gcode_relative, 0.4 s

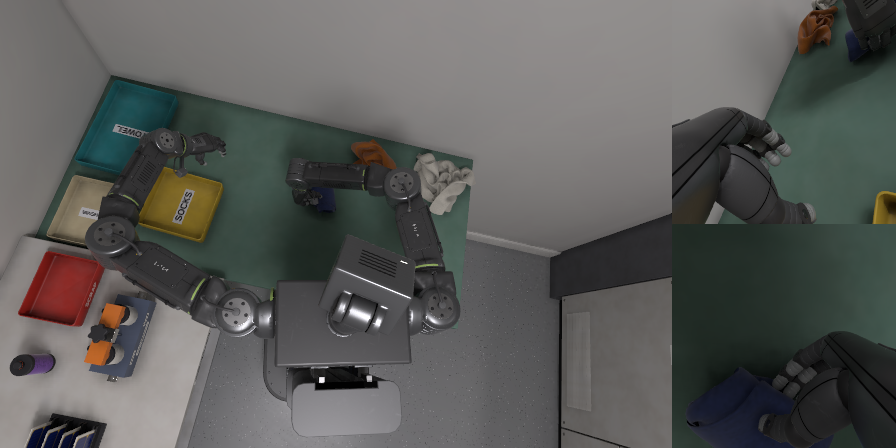R 463 33 40, 18 -68 -71, -19 69 -70, 24, tips 13 21 105, 18 57 105, 3 57 105, -10 57 102, -23 58 92. L 553 347 132, 5 -8 -100, -54 84 -9, 45, tips 13 -10 104, 18 -68 105, 3 -68 105, -10 -68 102, -23 -70 92. Base. Camera 6 103 1213, 30 -11 -95, -2 -99 11

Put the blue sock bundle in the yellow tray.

T1 G91 G1 X-0.8 Y5.4 Z22.4 A10.7 B2.6 C-1.2 S22.6
T1 M100 (thumb) -0.1 1.5 -0.4
T2 G91 G1 X0.0 Y0.0 Z0.0 A0.0 B0.0 C0.0 S45.3
